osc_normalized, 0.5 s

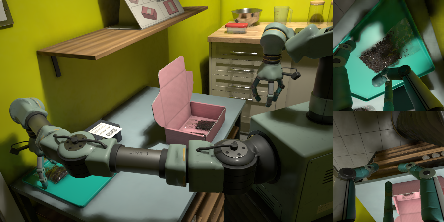R 384 -139 943, 0 0 -100, 1 100 0, 47, tips 0 -32 146, 27 16 146, -27 16 146. L 471 666 834, 7 -7 -100, 81 59 2, 74, tips 0 -23 108, 68 -39 147, -30 -17 146. Base. Camera -357 476 1413, 85 -24 -48, -32 -94 -8

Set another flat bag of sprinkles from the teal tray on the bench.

[0.000, 0.000, 0.000, 0.000, 0.000, 0.000, 0.34, 0.000, 0.000, 0.000, 0.000, 0.000, 0.000, 0.000, 0.000, 0.000, 0.023, -0.068, -0.020, 0.078, 0.066, -0.188, -0.04, 0.000, 0.006, -0.012, 0.000, 0.000, 0.000, 0.000, 0.000, 0.000, 0.000, 0.000, 0.000]
